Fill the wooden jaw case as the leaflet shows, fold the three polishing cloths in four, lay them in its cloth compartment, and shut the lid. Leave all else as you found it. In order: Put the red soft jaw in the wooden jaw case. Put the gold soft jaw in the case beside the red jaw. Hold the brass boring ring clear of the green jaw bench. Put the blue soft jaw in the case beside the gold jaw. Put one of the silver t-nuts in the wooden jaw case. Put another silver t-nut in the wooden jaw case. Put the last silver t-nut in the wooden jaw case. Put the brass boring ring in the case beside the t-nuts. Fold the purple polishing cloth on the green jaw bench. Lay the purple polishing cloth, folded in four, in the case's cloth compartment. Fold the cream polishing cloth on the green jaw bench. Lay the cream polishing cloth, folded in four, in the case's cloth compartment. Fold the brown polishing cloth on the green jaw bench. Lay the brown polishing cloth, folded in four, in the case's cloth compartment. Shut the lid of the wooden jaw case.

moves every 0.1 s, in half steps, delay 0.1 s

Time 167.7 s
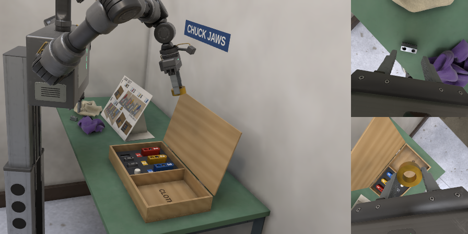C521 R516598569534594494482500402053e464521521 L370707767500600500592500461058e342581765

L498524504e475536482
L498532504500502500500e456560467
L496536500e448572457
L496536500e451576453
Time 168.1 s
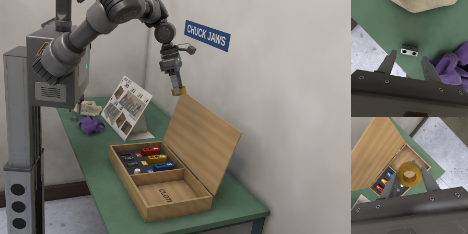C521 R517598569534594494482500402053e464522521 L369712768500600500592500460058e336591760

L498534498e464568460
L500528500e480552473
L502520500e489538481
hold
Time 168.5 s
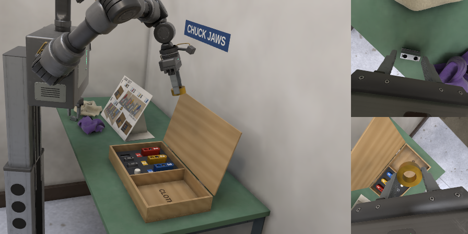C521 R516598569534594494482500402053e464522521 L369717767500600500592500460058e331600755

L500502500
hold
hold
hold
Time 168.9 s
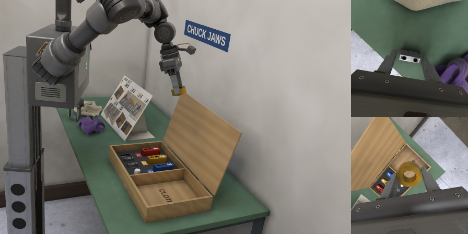C521 R516598569534594494482500402053e464521521 L369719767500600500592500460058e330602754

L500500500500500500460
L500500500500500500460
L500500500500500500460
L500500500500500500460
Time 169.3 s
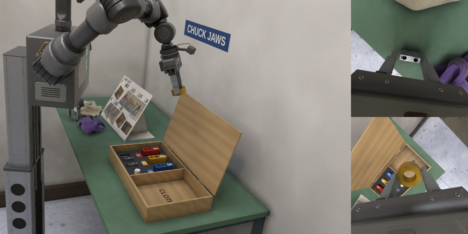C521 R516598569534594494482500402053e464521521 L369719767500600500592500460047e330602754

L500500500500500500490
L500500500500500500490
L500500500500500500490
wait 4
R498500500 L500498500
R498502500e494492504 L500494500
R498506500e496494506 L500488500
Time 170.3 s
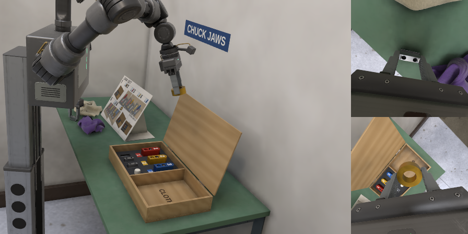C521 R516598569534594494482500402053e464521521 L369718767500600500592500460045e330602754

R498506500e498496504 L498480500
R498510500500500502500e504504500 L500472500
R498512500e506506500 L502460500
R496516498502500502500e506508498 L504450498502500500500
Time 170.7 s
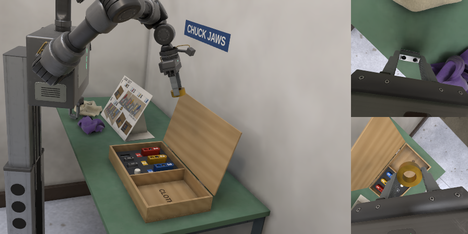C521 R516600570533594494482500402053e463521522 L369715768500600500592500460045e330600754

R496516500502500502500 L506444496
R496518498 L514444493500504500500
R496522500500502504500 L523448487496508500500
R496526500 L535456482494514500500
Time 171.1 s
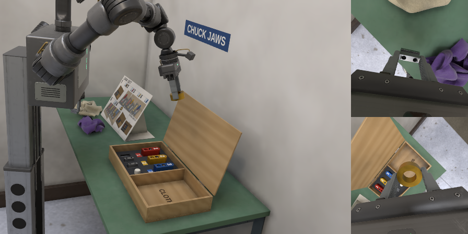C521 R516604569532595494482500402053e465522521 L371705767500600500591500459045e329592754

R496528502502502504500 L547466477492518502500
R496528502502500504500 L560480469492522504500
R496530502502500504500 L570490464490528503500e561508550
R494534500500500504500 L575496458490532503500
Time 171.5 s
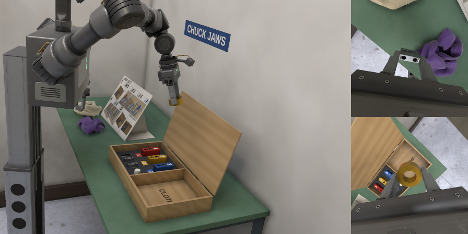C521 R515609570529596495481500402053e467525521 L380699762498600496586499448045e335587760

R494538500502502504500 L577498456488534503500
R494538500502502504500 L573498452490534503500
R494538500502502504500 L573498448490534503500
R494538500500500504500 L569496444492534504500
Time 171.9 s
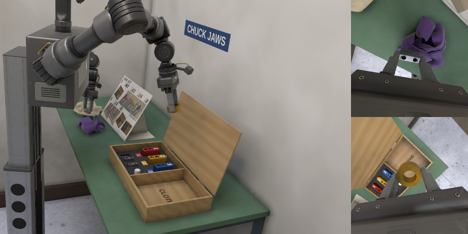C521 R514616570527596495480500402053e470529521 L394699754495599490572497431045e350589770

R494538500502500504500e516516503 L566496440492536504500e620498545
R494538500502500506500e516516503 L560496437492536502500e632492540
R494538500e516518503 L560496435492538502500e640492532
R494538500502502504500e516522503 L560496433492538502500
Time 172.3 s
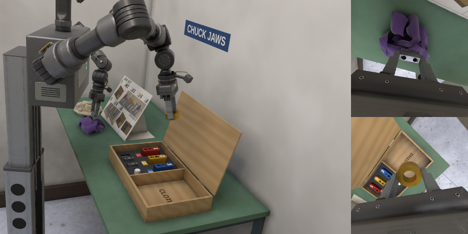C521 R513624570523597495480500402053e473532521 L406698743490599487555494417045e372589779

R494538502502502504500 L560496433492538504500
R492536500502502506500 L560496433494536504500
R492538500 L558496433494536504500e631528492
R494536500502500504500 L556496435494538502500e619530485
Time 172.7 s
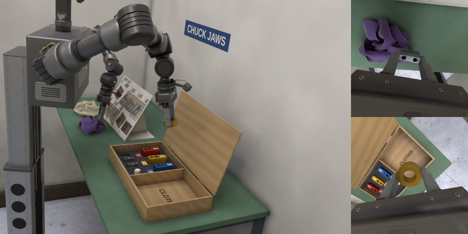C521 R512632570520598496479500402053e477538521 L419698729484598485530491405045e404593781

R494538500502500504500 L554496435494538502500e615528479
R494536500502502504500 L552496437494538500500e614524471
R494538500500502504500 L546496437496538498500e612518467
R494538500500502504500 L542494440496538496500
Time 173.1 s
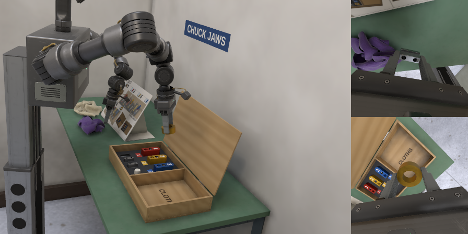C521 R511639570518598497478501402053e480542521 L427697719480597486510488401045e420597778

R492538502502500506500 L538494438496540492500
R492536500 L534494442498538492500
R492536500502500504500 L532496440498538492500
R492536500502502504500 L534494440498538492500
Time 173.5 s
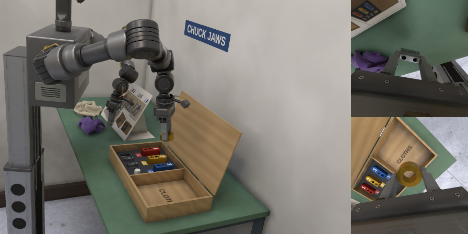C521 R510646570514599497478500402053e482547522 L434696708481598489484486402045e438600770

R494538500502502506500 L534494440496540492500
R496538500 L534494440496540492500
R494538500500500504500 L531496442498538492500
R492536502500502504500 L532496440498538492500
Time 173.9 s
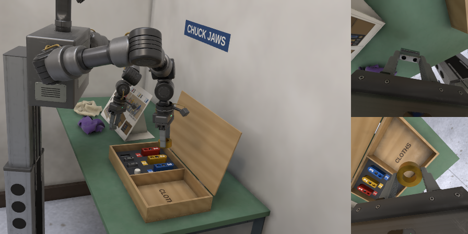C521 R509655570511599498477500403053e485554522 L441696695484598493457486411045e458603756

R492536502502502506500 L532494440498538492500e575498422
R494536502 L534494440498538492500e567498426
R494538500502500504500 L534494440499538490500e567488420
R494538500502500504500 L534496438499538490500e561488417
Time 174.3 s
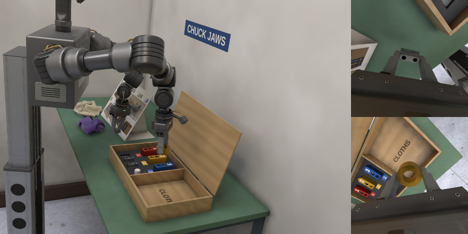C521 R508661570508600498476500403053e487558522 L447695686487599495438488423045e468603745

R494538500502502506500 L534496436499536490500e555492415
R494536502 L534498436500534492500e547498415
R494532500500502504500 L532500434502530492500
R494530502e508534500 L534502432503528490500
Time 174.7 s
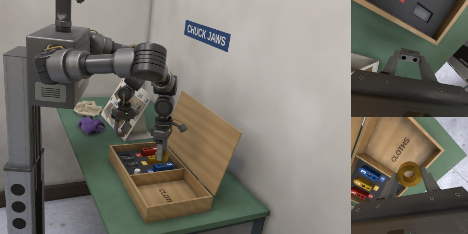C521 R507668570505600499475500403053e489563523 L453695674492600497421492439045e478602730

R494528500502500504500e504538492 L532502432503526490500
R494526500e503540488 L532506436503522490500
R496522500502500502500e502534492 L528510442502518492500
R496520502500502502500 L523518451502514494500
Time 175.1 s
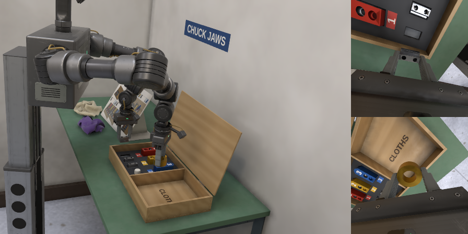C521 R506674570503600500475500403053e490570522 L460696661498600500412498452045e485602713

R496518502500502502500 L516524463500510496500
R496516502 L512530475500506498500
R498512502500500502500 L507530484
R498510500 L504528492
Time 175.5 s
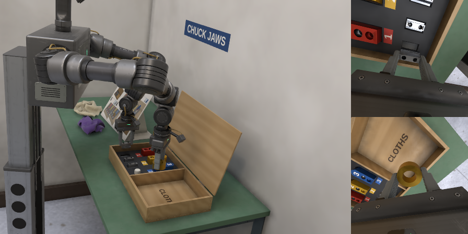C521 R506678570502600500474500403053e491574522 L463700655500600501409500458045e486606705

R498508500 L500524496
R496506500 L500518500
R498504502 L498512500
hold
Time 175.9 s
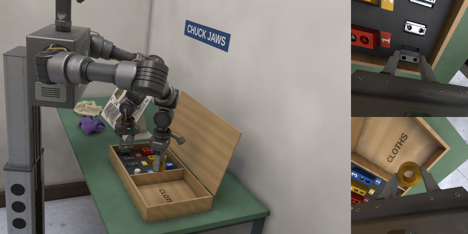C521 R506680570501600500474500403053e491576522 L463705654500600501409500458045e485610704

R500498502500500502500
R498498500
hold
hold
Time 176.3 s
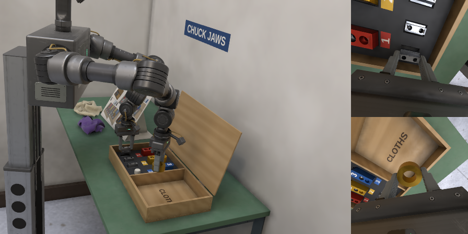C521 R505680570500600500474500403053e491576522 L463705654500600501409500458045e485610704

hold
hold
R500496500
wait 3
R498498500 L500504502
L500508502
L498514504
L498516504
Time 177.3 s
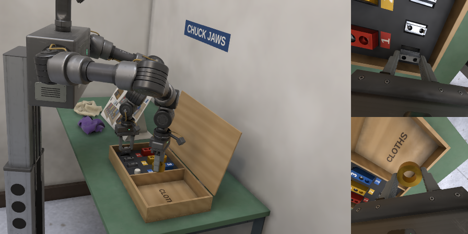C521 R505680570500600500474500403053e491576522 L463706654500600501409500458045e485611704

L496518502
L498518502
L498516500
L500514500
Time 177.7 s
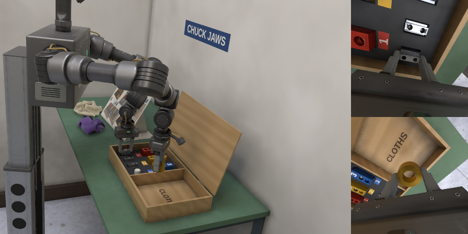C521 R505680570500600500474500403053e491576522 L463709654500600501409500458045e484614705

L500512500
L500512502
L498510502
L498508500
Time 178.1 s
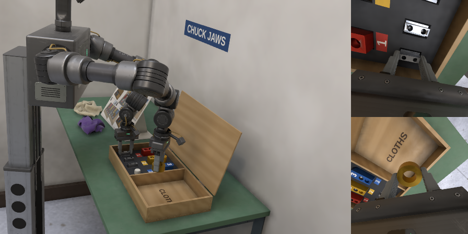C521 R505680570500600500474500403053e491576522 L463712654500600500409500458045e483616705

hold
hold
L500504500500500500513
hold
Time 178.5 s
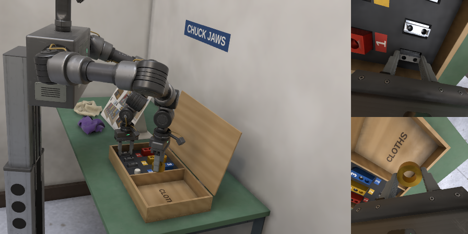C521 R505680570500600500474500403053e491576522 L463713654500600500409500458051e483616705

hold
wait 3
R496498506 L498496500
R493502512 L498490500
R487506523 L500484500
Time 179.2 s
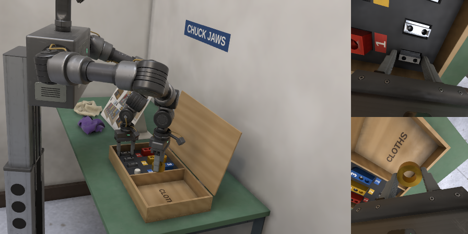C521 R505680571500600500474500403053e491576523 L463713654500600500409500458058e483616705

R482510533502502500500 L500478502
R475514545 L500472502
R469518554500504500500 L498466502
R464520560 L500460502
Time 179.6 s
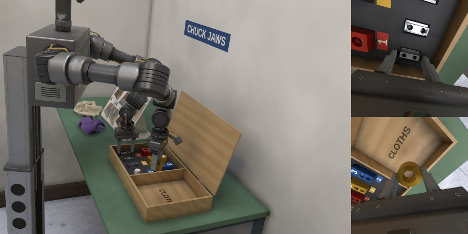C521 R502682576500600500474500404053e493578526 L463709654500600500409500458058e484614705

R464520564500502498500 L500452504
R464522566502502498500e514520561 L499448512500498500500
R464522566502504500500 L497448518500496500500
R464522564 L494450528500494500500e505452520
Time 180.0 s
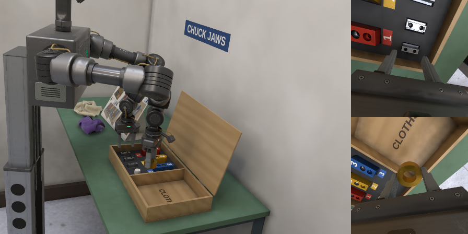C521 R496686587501600500472501404053e496583537 L463701655500600500409500458058e486608706

R464520564500504500500 L496450534500492500500e505438522
R466520560 L496452542500488500500e504428530
R469522556 L495454550500486500500e498434540
R471522552 L493454556500486500500
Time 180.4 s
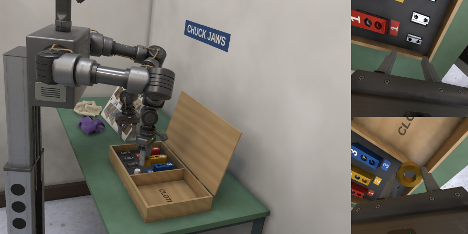C521 R490691599500600500470501405053e498587549 L462692661500600500412500453058e487597710

R473522548 L494456562500486500500
R477522543 L494456562500484502500
R482524535 L494458560500484502500
R486524527 L493462554500486500500
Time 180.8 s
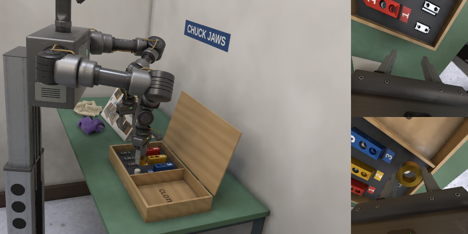C521 R485695608500600500470500405053e498592559 L461683672500600500417500445058e484588721

R489526519 L495468546500488500500
R493524510 L496474538500490500500
R496522504 L496480530
R500514500 L497484522502496500500
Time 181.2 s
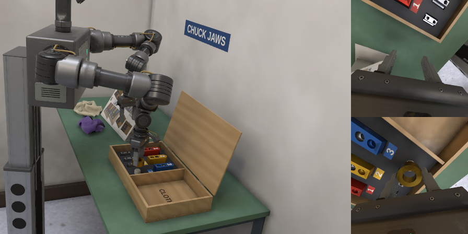C521 R483700612500600500470501405053e497597563 L460677681500600499422500438058e478582733

R500510500 L499488516502496500500
hold
hold
R500498500500502500500
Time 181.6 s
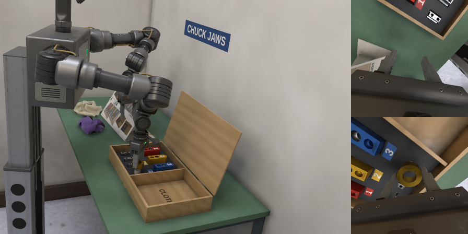C521 R483703613500600501470501405053e497599564 L460675685500600500423500436058e476579736

hold
hold
R498502500 L498500500
R498506498
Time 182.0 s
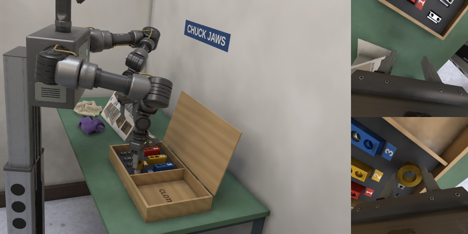C521 R483703613500600501469501405053e497599564 L460675684500600500423500436058e476579736

R498512498
R500516498
R500518500498500500500
R498518500
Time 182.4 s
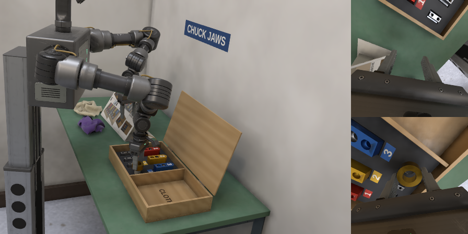C521 R482706612500600500469500405053e496602564 L460675684500600500423500436058e476579736

R498514500
R500512500
R498512500
R498512500
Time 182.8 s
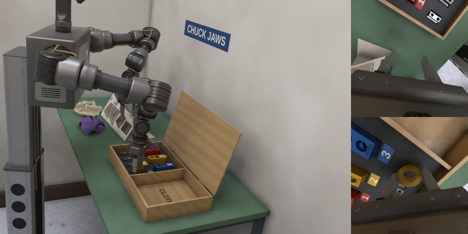C521 R483708612501600499469500405053e496604565 L460675685500600500423500436058e476579736

R498512500
R498512502
R498510502
R498506502
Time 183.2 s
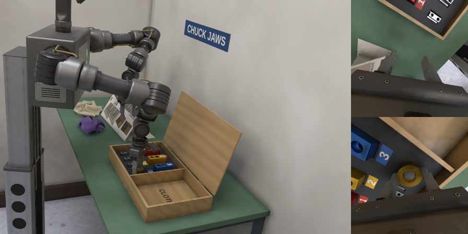C521 R482711612500600499469500405053e496606565 L460675684500600500423500436058e476579736

hold
hold
hold
R498504502500500502513
hold
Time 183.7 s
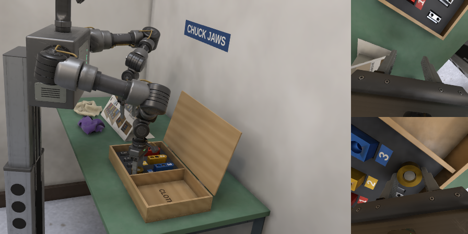C521 R482712612501600500469500405052e496606565 L460675684500600500423500436058e476579736

hold
hold
hold
hold
hold
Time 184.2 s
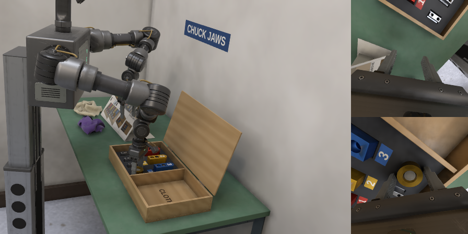C521 R482712612500600500469500405065e495607565 L460675684500600500423500436058e476579736

R500492500
R500484500
R500470498e506468500
R500456498e508458496
R502442498
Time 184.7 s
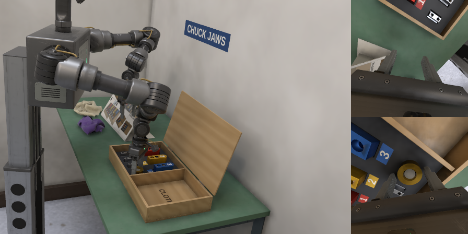C521 R482710612500600500469500405065e496605565 L460675685500600500423500436058e476579736

R502434496
R509430485500504500500
R516430473500508500500
R527432457500512500500
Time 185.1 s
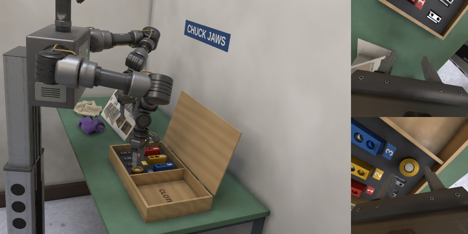C521 R483696611500600500468500405065e498593560 L460675685500600500423500436058e476579736

R533434446500514500500
R540436436500516500500
R540438434500518500500
R538444438500516500500e490446431
